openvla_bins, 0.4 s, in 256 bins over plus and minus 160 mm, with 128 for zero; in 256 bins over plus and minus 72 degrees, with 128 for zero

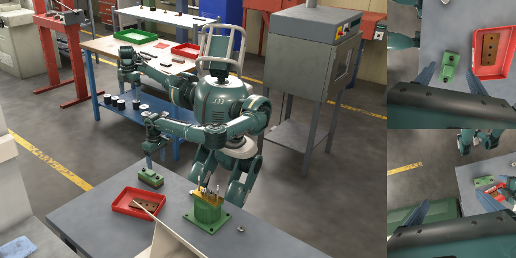R -303 -165 1697, 0 87 50, 76 33 -57, 110. L -168 151 1603, 2 87 49, -63 39 -67, 72. Base. Camera 1867, 0 -87 -50

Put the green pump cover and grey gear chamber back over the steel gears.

128 128 128 128 128 128 255 105 147 163 128 130 130 168 128 128 128
